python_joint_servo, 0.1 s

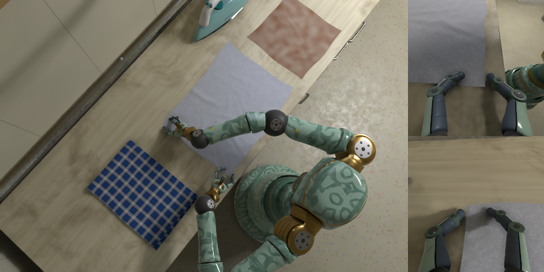R joints 103 -15 -112 44 53 -49 168, 615 131 8, 84 9 -54, 11 -99 0, 27, tips 0 -20 96, 0 18 97. L joints 120 79 -121 126 139 -45 23, 328 131 8, 4 -83 -56, -100 -5 0, 27, tips 0 19 96, 0 -19 97. Torso joints 271. Camera 324 270 1110, 14 -17 -98, -77 -63 0
right.servo_j([1.798, -0.256, -1.960, 0.773, 0.933, -0.862, 2.931])
right.gripper.move(0.027)
right.move_thumb(0.000, -0.020, 0.096)
right.move_index(0.000, 0.018, 0.097)
left.servo_j([2.101, 1.385, -2.118, 2.202, 2.417, -0.780, 0.398])
left.gripper.move(0.027)
left.move_thumb(0.000, 0.019, 0.096)
left.move_index(0.000, -0.019, 0.097)
torso.move(0.271)

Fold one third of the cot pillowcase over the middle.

right.servo_j([1.791, -0.260, -1.962, 0.762, 0.937, -0.859, 2.923])
right.gripper.move(0.011)
right.move_thumb(0.000, -0.015, 0.096)
right.move_index(0.000, 0.014, 0.097)
left.servo_j([2.095, 1.377, -2.120, 2.196, 2.418, -0.777, 0.393])
left.gripper.move(0.011)
left.move_thumb(0.000, 0.014, 0.096)
left.move_index(0.000, -0.014, 0.097)
